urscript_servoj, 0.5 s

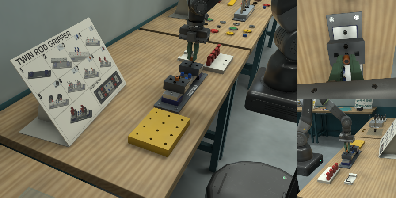R joints -25 26 110 0 45 115, 412 95 115, 0 0 -100, -100 -1 0, 13. Torso joints 501. Base. Camera 53 1173 616, 39 -75 -53, -88 -47 1
servoj([-0.4418, 0.4480, 1.9155, 0.0042, 0.7783, 2.0029])
rq_move(226)
set_torso([0.501])
set_base([0.000, 0.000, 0.0000])

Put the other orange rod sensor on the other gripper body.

servoj([-0.4440, 0.4646, 1.9216, 0.0041, 0.7557, 2.0050])
rq_move(255)
